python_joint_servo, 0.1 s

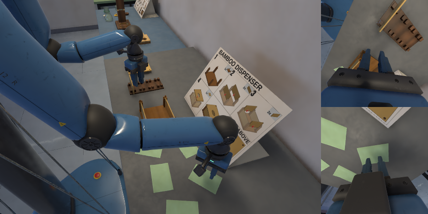R joints 11 17 67 0 -84 -50, 525 -301 50, 0 0 -100, 63 -78 0, 22. L joints -5 -3 104 0 -102 -59, 418 182 122, 0 -1 -100, 90 43 0, 26. Torso joints 797. Base. Camera 262 -542 657, 25 68 -69, 94 -35 0
right.servo_j([0.190, 0.295, 1.166, -0.001, -1.461, -0.866])
right.gripper.move(0.022)
left.servo_j([-0.095, -0.045, 1.821, 0.006, -1.773, -1.033])
left.gripper.move(0.026)
torso.move(0.797)
base.move(0.000, 0.000, 0.000)

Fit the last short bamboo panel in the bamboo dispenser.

left.servo_j([-0.001, -0.064, 1.833, -0.001, -1.766, -1.286])
